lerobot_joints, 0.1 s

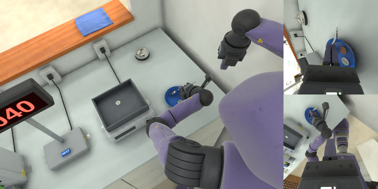R joints 118 -7 -93 56 -67 93 61, 381 95 297, 5 9 -99, 5 -100 -8, 0. L joints 36 34 -52 97 -7 -94 6, 428 238 43, 53 58 -62, -35 -51 -78, 2. Torso joints 405. Camera -67 166 827, 46 27 -85, 27 -95 -15
{"right_j1.pos": 118.2, "right_j2.pos": -6.9, "right_j3.pos": -92.7, "right_j4.pos": 56.3, "right_j5.pos": -67.3, "right_j6.pos": 92.8, "right_j7.pos": 61.5, "right_grip.pos": 0, "left_j1.pos": 35.8, "left_j2.pos": 33.9, "left_j3.pos": -52.3, "left_j4.pos": 96.6, "left_j5.pos": -6.6, "left_j6.pos": -93.6, "left_j7.pos": 5.6, "left_grip.pos": 3, "t1.pos": 404.7}

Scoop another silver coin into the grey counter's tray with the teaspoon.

{"right_j1.pos": 118.2, "right_j2.pos": -6.9, "right_j3.pos": -92.7, "right_j4.pos": 56.3, "right_j5.pos": -67.3, "right_j6.pos": 92.7, "right_j7.pos": 61.5, "right_grip.pos": 0, "left_j1.pos": 35.5, "left_j2.pos": 32.1, "left_j3.pos": -56.1, "left_j4.pos": 94.4, "left_j5.pos": -14.3, "left_j6.pos": -94.8, "left_j7.pos": 7.7, "left_grip.pos": 0, "t1.pos": 404.7}
